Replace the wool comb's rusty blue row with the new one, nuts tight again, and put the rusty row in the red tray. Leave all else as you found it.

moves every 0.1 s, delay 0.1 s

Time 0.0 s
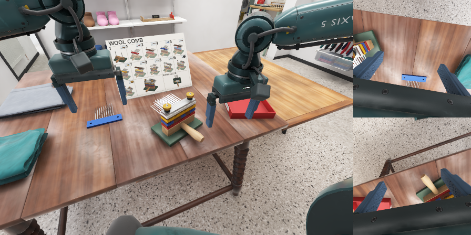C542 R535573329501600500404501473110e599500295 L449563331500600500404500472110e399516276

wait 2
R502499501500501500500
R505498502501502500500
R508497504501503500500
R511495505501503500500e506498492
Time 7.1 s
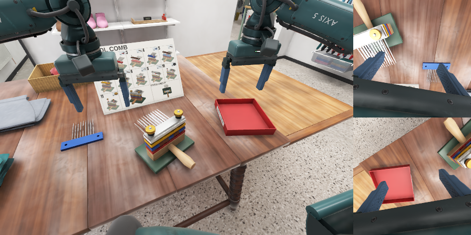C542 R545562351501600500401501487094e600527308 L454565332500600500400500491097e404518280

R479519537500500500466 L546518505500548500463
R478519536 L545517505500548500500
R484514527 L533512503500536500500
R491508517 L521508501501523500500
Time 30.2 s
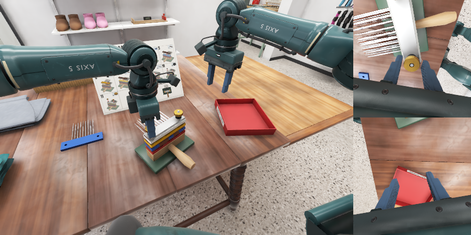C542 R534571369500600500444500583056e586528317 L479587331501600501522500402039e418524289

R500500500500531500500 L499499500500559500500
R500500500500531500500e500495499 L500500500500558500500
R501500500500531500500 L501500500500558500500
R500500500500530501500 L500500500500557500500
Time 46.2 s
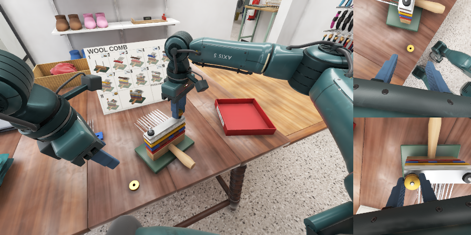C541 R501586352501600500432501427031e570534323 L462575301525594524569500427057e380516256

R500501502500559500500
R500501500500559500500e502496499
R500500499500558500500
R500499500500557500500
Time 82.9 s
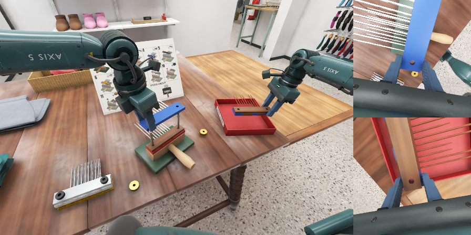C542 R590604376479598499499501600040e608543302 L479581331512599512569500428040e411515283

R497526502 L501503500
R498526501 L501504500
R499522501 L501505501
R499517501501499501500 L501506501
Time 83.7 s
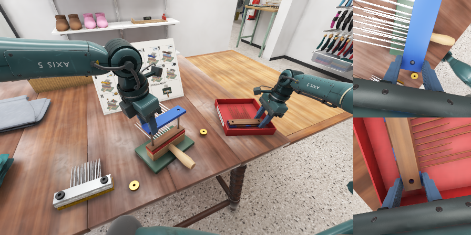C542 R589620376479598499496500600040e605548304 L480585331512599511569500428040e412517284

hold
hold
hold
hold
R499499499 L501503500
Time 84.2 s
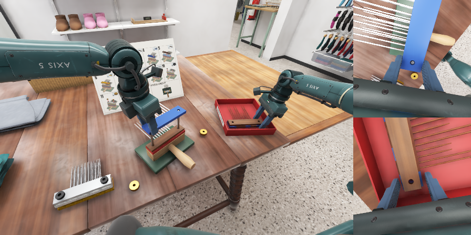C542 R589621377479598499496500600051e605549305 L480585331512599511569500428040e412517284

R499497499 L501507499
R498495500 L501512500
R496494500 L500516501
R496494500e500495502 L501519501
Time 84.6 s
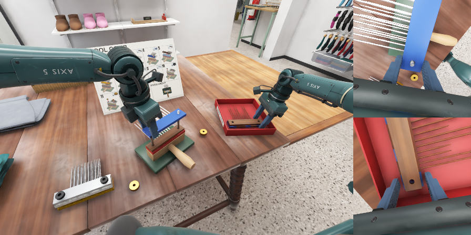C541 R588619376479598499496500600051e605548304 L480589331512599511569500428040e412519285

R498495500499501500460e499494502 L501521501
R499497500500501500460 L501520501
R500500500500500500460 L501519500
R501501500500499500461 L501517500
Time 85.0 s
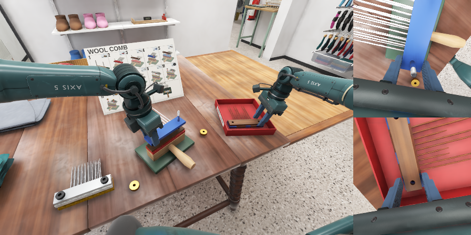C541 R587617376479598499497500600035e605546304 L480598331512599511569500428040e412523286

R500501500 L500513500
L500508501
L500505501500500500520
hold
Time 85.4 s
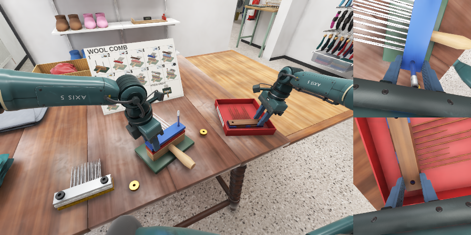C541 R587617376479598499496500600031e605546304 L480603331512599511569500428042e413526287

hold
L500501500
hold
hold
hold
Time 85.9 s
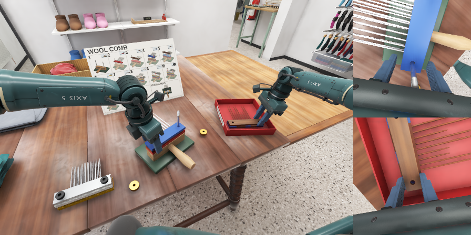C541 R587617376479598499496500600031e605546304 L480604331512599511569500428060e413527287

R500494500 L499494499
R499485500 L498486498e498487496
R499470501 L497474497e497481494
R500459501 L496465496e495482493
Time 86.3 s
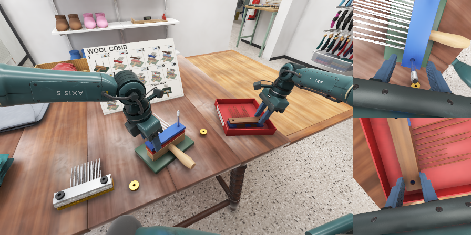C542 R587610376479598499496500600031e606544303 L479597331512599511569500428060e412522285

R500453500 L495460495
R500452499 L491460494500501500500
R494452498500499500500 L483466489501503499500
R486454496499497500500 L473474484501504499497
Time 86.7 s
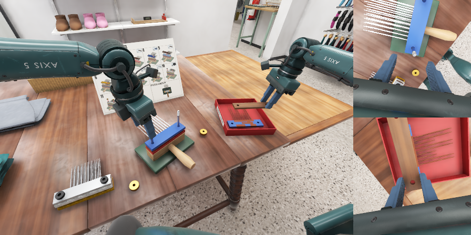C542 R586589376479598499495500600031e607537302 L474581327513598512568500426060e405514280

R474460492499494500500 L463484479502505498507
R463470489500491500500 L456494476502507497514
R454483486500490500500 L454499474502508497500
R449494484500488500500e494495505 L453500473502508497492e458511456
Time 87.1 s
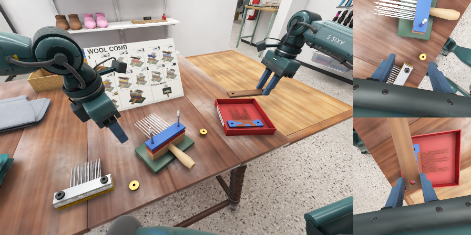C542 R571576371480598496483500599031e606534303 L456576317518597514560501420071e386516265

R446499483500487501500e491495508 L453500474501508497500e463513454
R445501483499488501500 L453500474501508497500e467515451
R445502484499488501500 L453501474502508497500e472518449
R445502485500487500500 L453503474502507497500e477519447
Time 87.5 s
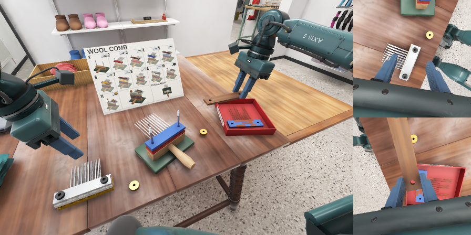C542 R547576364481598492465501594031e601532308 L435576305525596515550501413058e371522242

R445503485500487500500 L453507474501507497500e482521448
R446503486500488501500 L457512476501507497500e488520453
R446502486500488501500 L465525480500506498500
R447500485500487500500 L475537486500504499500
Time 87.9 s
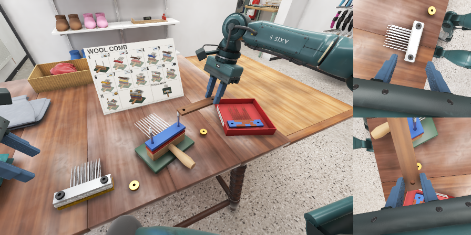C541 R522577357483598489447501585031e589531316 L416582295531594514541500409058e365531222

R448502486500487500500 L485546493500502499500
R452503487500489501500 L494547497
R463502489500492501500 L498537499
R477500493500495500500 L500523500
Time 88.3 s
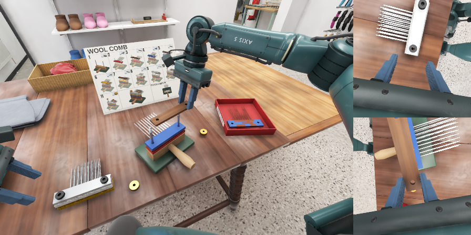C542 R502578351485598486434501575031e575531322 L412601293532594513539500408058e365537219

R489499497 L500511500
R497500499500499501500
hold
hold
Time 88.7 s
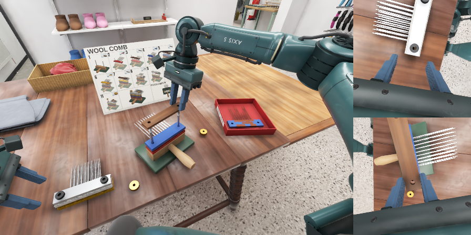C542 R499578351485598485432500573031e573531322 L412604293532594513539500408058e364538219

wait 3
R500501500
R500503500500500499500
R500505499501501499500
R499506499
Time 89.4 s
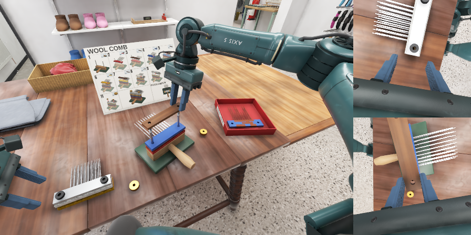C542 R499579351485598486432501573031e573531322 L412604293532594513539500408058e365538219

R500506499500500500500
R500506500
R500506500
R500505500
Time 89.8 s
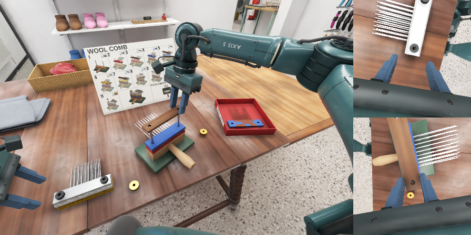C542 R499581350485598486432500574031e573533322 L412604293532594514539500408058e365538219

R499503500
hold
hold
R500504499
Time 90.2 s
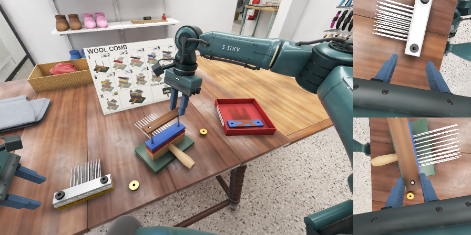C542 R499582350486598486432501574031e573533322 L412604293532594513539500408058e364538219

R500508499e501501500
R500515499e501503500
R500521499
R499524500
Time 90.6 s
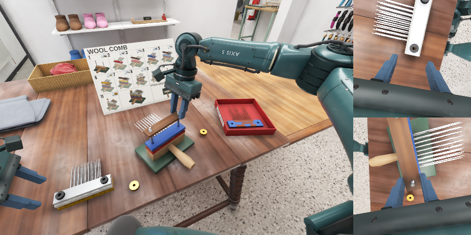C542 R499589350486598486433500574031e573535322 L412604293532594513539500408058e365538219

R499523500
R499520500
R499515500
R499509500
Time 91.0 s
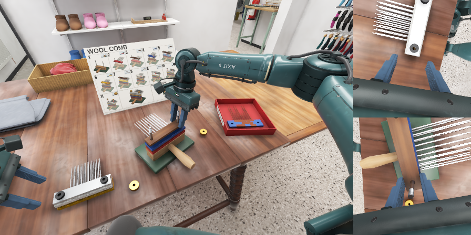C542 R499597350486598486432501574031e573539323 L412604293532594513539500408058e364538219

R500506500500500500526
R499503500
hold
hold
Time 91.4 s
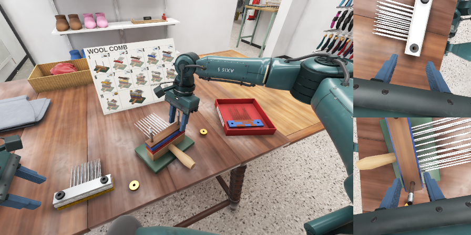C542 R499599350486598486432501574050e573540323 L412604293532594514539500408058e365538219

hold
hold
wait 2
R501494500
R501486501
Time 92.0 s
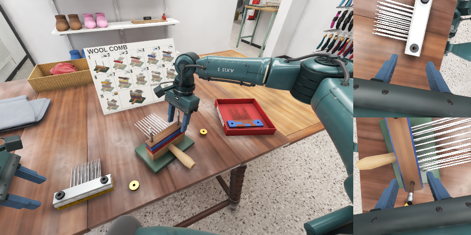C542 R499599350486598486432501574057e573540323 L412604293532594514539500408058e365538219

R502474503
R503465504
R501462502500501500500
R496463497499502501500
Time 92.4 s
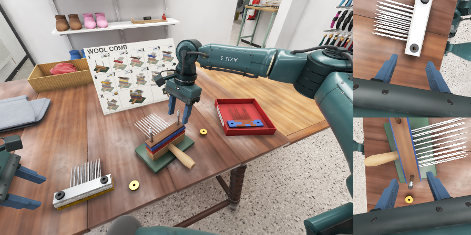C542 R500588352486598486432500574057e573535323 L412604293532594513539500408058e365538219

R485472486499504501500
R474482476498506502500e490488501
R465492469498507502500
R460498466498508503500
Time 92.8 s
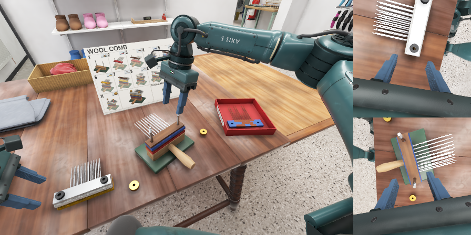C542 R492575344482597486438500579057e569528323 L412604293532594513539500408058e365538219

R458501463498509503500
R458501462497508503500
R457500463498508503500
R456501463498508504500
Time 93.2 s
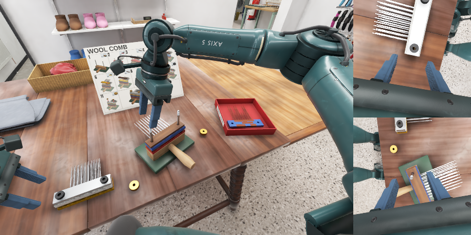C542 R473575328477596485449501586057e558528324 L412604293532594513539500408058e364538219

R458506464498508504500
R462514467498508503500e473501500
R471527475499506503500e477506500
R480539482499504502500
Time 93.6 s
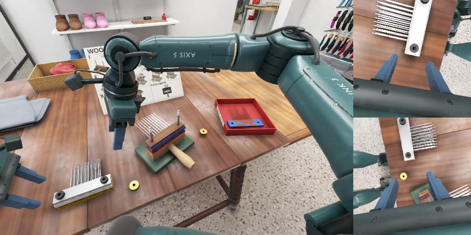C542 R455580313470594486459501591057e546529325 L412604293532594514539500408058e365538219

R490546491499503501500
R496546498500501501500
R499535500
R500523499
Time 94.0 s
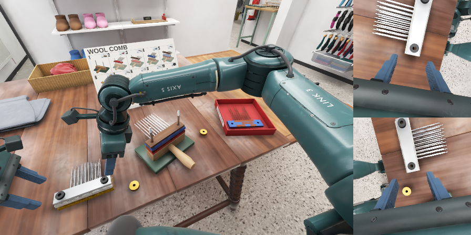C542 R451599310469594486462501593057e543538325 L412604293532594513539500408058e365538219

R500510500
hold
hold
hold
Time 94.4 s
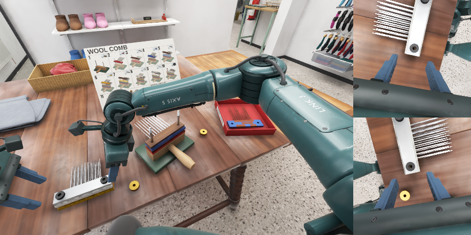C542 R451603309468594486462501593057e542540325 L412604293532594513539500408058e365538219

R499503500 L502504501
R497508499 L503509501
R495516497 L506517502
R493522496 L508523503500499500500
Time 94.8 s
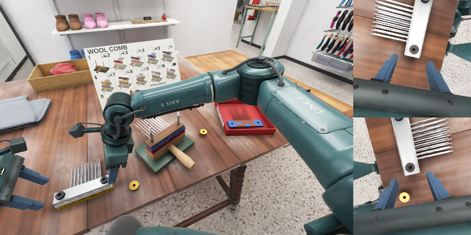C542 R450606309468594486462501593057e542541325 L413607293532594514539500408058e365538220

R492524497 L509526503
R492524497 L509526503
R493520497 L508522503e500503513
R495516497 L506517502e501501510
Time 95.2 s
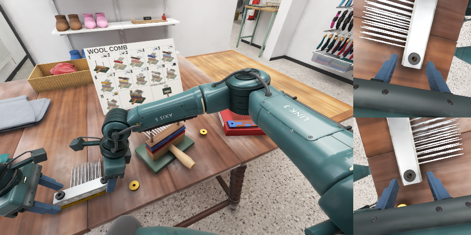C542 R446616308468594486462501593057e537547324 L417618294532594513540500408058e365540226

R497511499 L503510502
R498506499500500500460 L501505501500500500460
R499502499500500500460 L501502500500500500460
R500501500500500500460 L501501500500500500460
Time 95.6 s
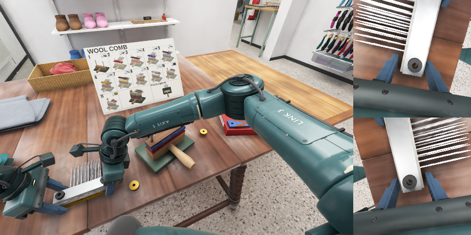C542 R445620307469594486462501592048e535549323 L419622295532594514540500408050e365541229

R500500500500500500460 L500500500500500500460
R500500500500500500490 L500500501501500500490
R500500500500500500490 L500500501501500500490
R500500500500500500490 L500500501500500500490
hold
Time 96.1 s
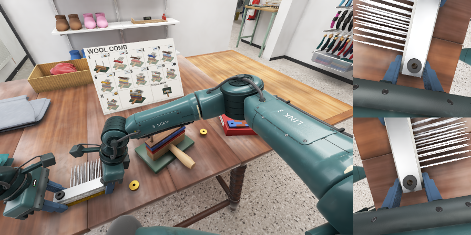C542 R445620307469594486462501593040e535550323 L419622295532594513540500408040e366541229

hold
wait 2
R500494499 L500494500
R500486499 L500486500
R500472499 L499473500
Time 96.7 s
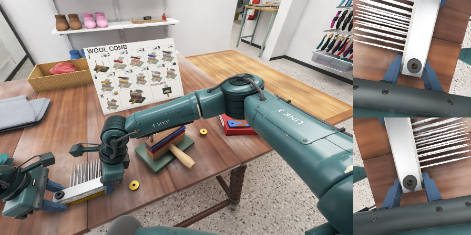C542 R445618307468594486462501593040e536548323 L419620295532594513540500408040e365540228

R501461499 L499463499
R501455500e504473502 L500457500e500495493
R502454501 L500455500e500487492
R502454501 L501455501
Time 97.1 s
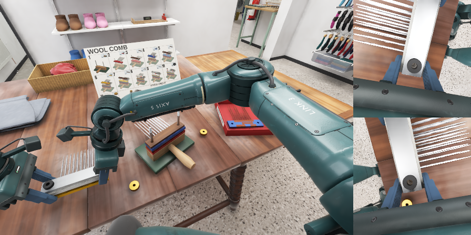C542 R445603307469594487462501593040e536541324 L419605295532594514539500408040e365539225

R503456502 L503456503
R508459506500498500500 L508460506500498500500
R514462512500496500500 L515464509500496500500
R522471519499495501500 L524472515500495501500
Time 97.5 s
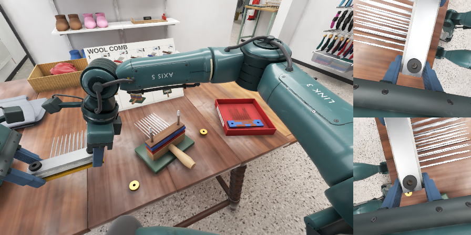C542 R448584309469594486461501592040e539531324 L422586297532594514541500409040e365532225

R530480525499494501500 L532481521500494501500e509481534
R535488530499494500500 L538489524500494500500e513480539
R537494531500493500500 L540495524500493500500
R538498530500493500500 L540499523501493500500
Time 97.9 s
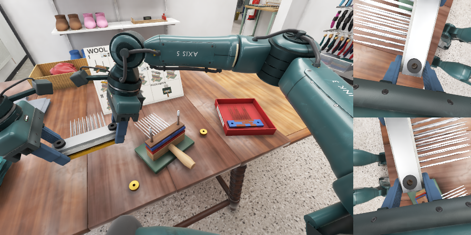C542 R463577322470594483451500587040e555530325 L439579307530594517551500414040e371523243

R539500530500494500500 L541501523501493500500
R538500531500494500500 L540502524500493500500
R538500532499494500500e525502496 L540502525500493500500
R538499531500494500500 L540502524501493500500
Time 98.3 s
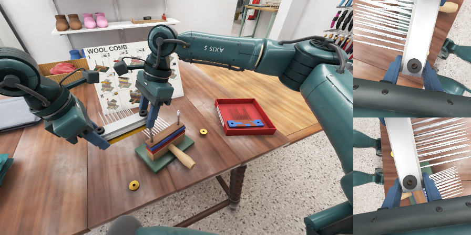C542 R478577334472594480443500582040e564532324 L455579316528594520558499419040e379520257

R538498531500493500500 L541501524501493500500e535491535
R537497530500494500500 L540500523501493500500e537491532
R535497528500495500500 L538500522501494500500e536494528
R526498520499496500500 L528500516500496500500
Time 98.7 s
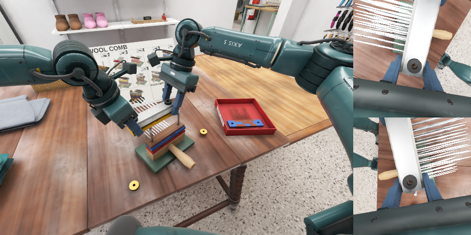C542 R496577348474594478434500575040e575533322 L475580329526594523567500426040e398516276

R515499512499498500500 L517499510500497500500
R507499506 L507499504
hold
hold
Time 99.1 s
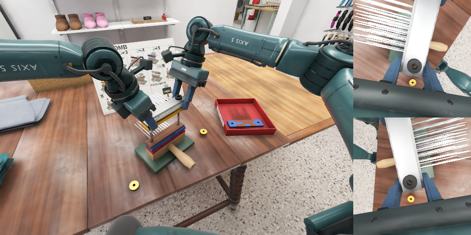C542 R501577352475594476432500573040e576534322 L480580331525594524569499428040e403516279

hold
R500500500 L499500499
R500502500 L499501499
R500505500 L498504499
R500507500 L498506500501501500500
R500508500500502499500 L498507500
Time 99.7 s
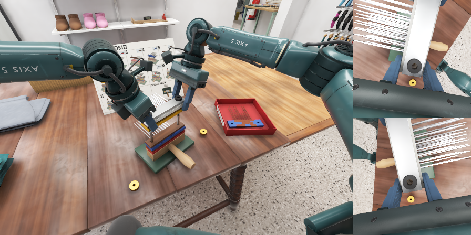C542 R501579352475594476432500573040e576535322 L480581331525594523569499428040e403517279

R500508500 L499506499
R500506499 L500504499
R500504500 L500502499
hold
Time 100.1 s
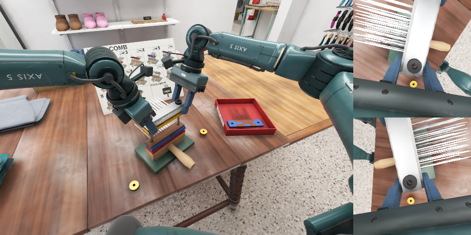C542 R501582352475594477433500574040e576536322 L480584331526594523569499427040e403518280

hold
hold
R500503500 L500501499
R500507499 L500505499
R500512499 L499511500
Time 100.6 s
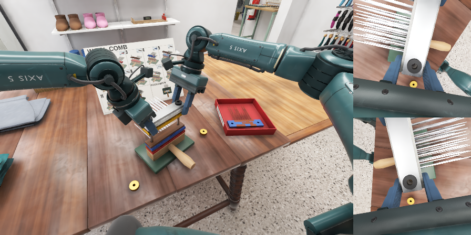C542 R500583351475594476432500574040e576537322 L480586331526594523569499427040e403519280

R500516500 L499515500
R500519500 L499518500
R500519499 L499518500
R500516500 L499516500
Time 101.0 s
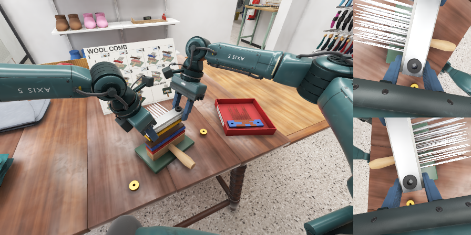C542 R501591351475594476433501574040e576540322 L480593331526594523568499427040e403523281

R500513500 L500513500
R500508500 L500508500
R500506500500501500520 L500505500500500501519
R500503500 L500502500
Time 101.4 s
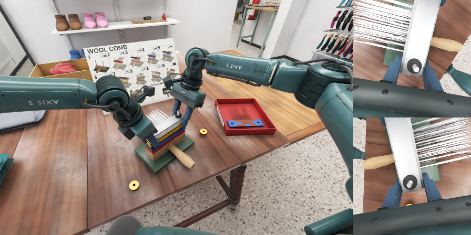C542 R501596352475594477433500574040e576543322 L480598331526594524568500427040e403525282

R500502500
hold
hold
hold
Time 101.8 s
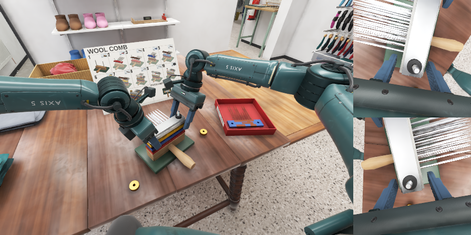C542 R501597352475594477433500575060e576543322 L480599332525594523568500427059e404525282

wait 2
R502495501 L498494498
R504488502 L496487497
R506477505 L494477494e493486492
R509469509500499499500 L492469491500501500500e490481488
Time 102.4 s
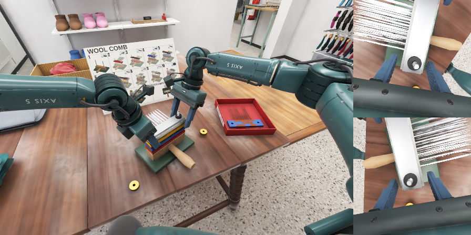C542 R502593352475594477433500575060e577540322 L479595330525594524568500427059e401522280

R516467511502495497500 L490467485498505502500
R524472511505489495500 L488471478495510506500
R534483512510481492500 L485482468493519511500
R540495514514474490495 L483494460491526515496
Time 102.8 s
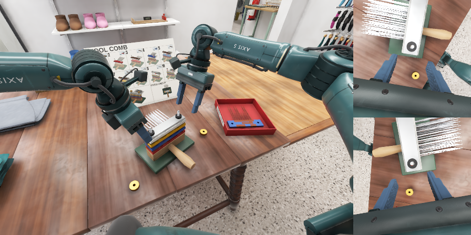C542 R508581356480596479427500569060e578535321 L475583324523595519563500422059e398516276

R536512512515474491500 L484512462491526516500
R529527511513477493500e517502493 L487528469493523515500
R520538507509485495500 L492540480496516510500
R511541504505493498500 L496544491498508505500
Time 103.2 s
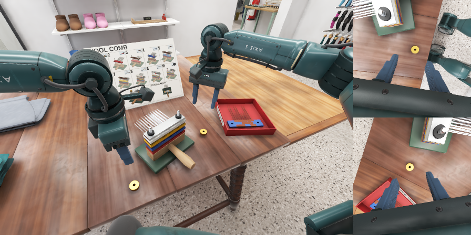C541 R525588362499600497406500535055e586535318 L466589307503600502527501404055e399517277

R504533501 L498534497e505512508
R501522501 L500522500
R500511500 L500509500
hold
